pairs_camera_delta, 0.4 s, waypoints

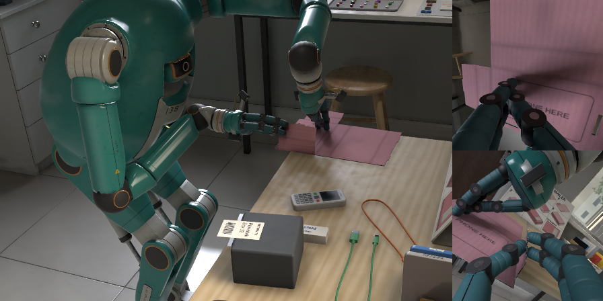R 135 -53 1514, 89 14 -43, -39 -23 -89, 0, tips 0 -9 145, 12 7 146, -12 5 146. L 235 -55 1573, 25 67 70, -35 73 -58, 0, tips 0 -22 143, 12 -23 157, -12 -25 157. Base. Camera 725, -8 -88 -47

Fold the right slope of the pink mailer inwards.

R: position x=+2 y=+3 z=+4 rotation rx=-15.0 ry=-2.7 rz=+7.5 thumb thumb_x=+0 thumb_y=+10 thumb_z=-5 index index_x=+0 index_y=-9 index_z=-4 middle middle_x=+0 middle_y=-6 middle_z=-3 | L: position x=+0 y=+3 z=+3 rotation rx=-0.3 ry=-0.1 rz=+0.2 thumb thumb_x=+0 thumb_y=-15 thumb_z=-10 index index_x=+0 index_y=+13 index_z=-2 middle middle_x=+0 middle_y=+9 middle_z=-1 | base forward=+0 left=+0 turn_left=+0.0
